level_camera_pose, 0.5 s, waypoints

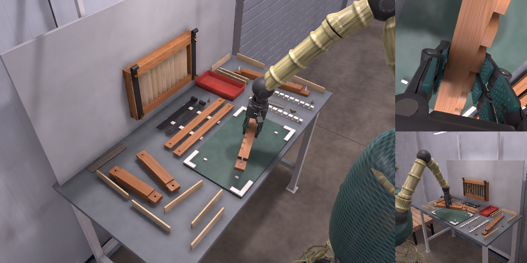R 228 1008 1072, -8 100 5, -95 -10 31, 40. Base. Camera 1127, 0 69 72, 100 0 0
R557752518492600505405490531040 B500500500

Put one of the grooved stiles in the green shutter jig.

R570759504488599507420486558030
